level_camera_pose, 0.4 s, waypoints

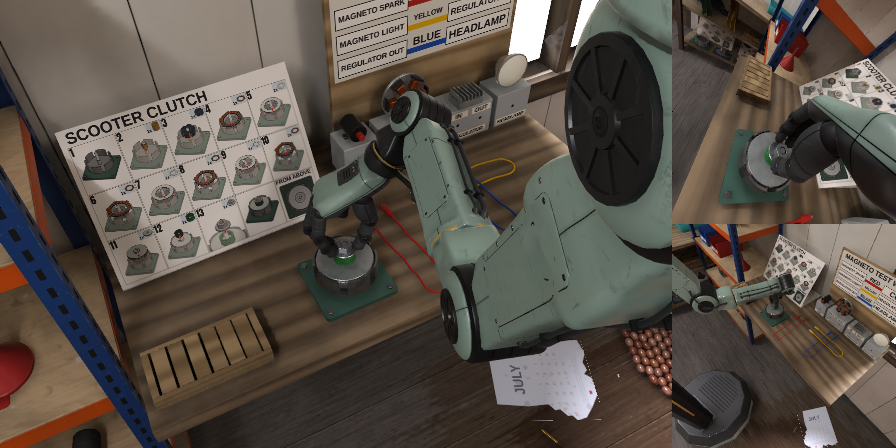R -32 755 679, 0 100 0, -100 0 -6, 28, tips 19 33 149, 31 79 150, 8 81 150, -13 49 80. Camera 856, -4 72 69, 100 6 0
R492689420500600500400500494028t500500500i500500500m500500500r500500500

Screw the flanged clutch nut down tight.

R492689420500600500400500510008t501507498i499497499m500495499r500500496
